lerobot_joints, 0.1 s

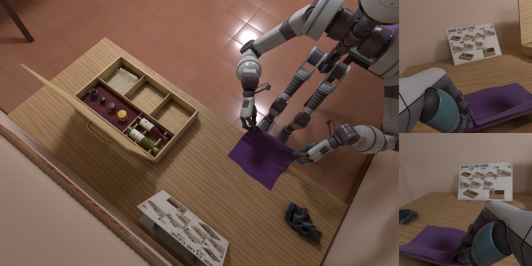R joints 26 31 -4 127 46 -65 38, 624 -164 940, 13 61 -78, 99 -3 14, 0, tips 21 49 154, 30 62 155, 5 61 155. L joints 41 41 -27 130 33 -70 54, 623 108 949, 11 -42 -90, -99 2 -13, 0, tips 21 -49 154, 30 -64 155, 6 -62 154. Torso joints 480. Base. Camera 1336 -141 2197, -37 -17 -91, -58 81 8
{"right_j1.pos": 26.2, "right_j2.pos": 30.9, "right_j3.pos": -4.0, "right_j4.pos": 126.6, "right_j5.pos": 45.8, "right_j6.pos": -65.1, "right_j7.pos": 37.6, "right_grip.pos": 0, "right_thumb_x.pos": 20.6, "right_thumb_y.pos": 48.7, "right_thumb_z.pos": 154.2, "right_index_x.pos": 29.6, "right_index_y.pos": 62.1, "right_index_z.pos": 154.7, "right_middle_x.pos": 5.5, "right_middle_y.pos": 61.4, "right_middle_z.pos": 154.7, "left_j1.pos": 41.2, "left_j2.pos": 41.3, "left_j3.pos": -26.9, "left_j4.pos": 130.0, "left_j5.pos": 33.3, "left_j6.pos": -70.3, "left_j7.pos": 54.4, "left_grip.pos": 0, "left_thumb_x.pos": 21.0, "left_thumb_y.pos": -49.2, "left_thumb_z.pos": 154.3, "left_index_x.pos": 30.3, "left_index_y.pos": -63.5, "left_index_z.pos": 155.2, "left_middle_x.pos": 6.0, "left_middle_y.pos": -61.7, "left_middle_z.pos": 154.4, "t1.pos": 480.1, "forward.pos": 0.0, "left.pos": 0.0, "turn_left.pos": 0.0}

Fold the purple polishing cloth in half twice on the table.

{"right_j1.pos": 26.6, "right_j2.pos": 31.0, "right_j3.pos": -4.2, "right_j4.pos": 126.4, "right_j5.pos": 46.0, "right_j6.pos": -65.8, "right_j7.pos": 38.0, "right_grip.pos": 0, "right_thumb_x.pos": 22.9, "right_thumb_y.pos": 65.3, "right_thumb_z.pos": 148.8, "right_index_x.pos": 29.0, "right_index_y.pos": 52.3, "right_index_z.pos": 151.4, "right_middle_x.pos": 6.0, "right_middle_y.pos": 56.9, "right_middle_z.pos": 152.8, "left_j1.pos": 41.7, "left_j2.pos": 41.1, "left_j3.pos": -27.1, "left_j4.pos": 129.5, "left_j5.pos": 33.7, "left_j6.pos": -70.7, "left_j7.pos": 54.4, "left_grip.pos": 0, "left_thumb_x.pos": 22.7, "left_thumb_y.pos": -65.5, "left_thumb_z.pos": 148.8, "left_index_x.pos": 28.7, "left_index_y.pos": -52.1, "left_index_z.pos": 150.6, "left_middle_x.pos": 6.6, "left_middle_y.pos": -58.1, "left_middle_z.pos": 152.4, "t1.pos": 480.1, "forward.pos": 0.0, "left.pos": 0.2, "turn_left.pos": 0.0}
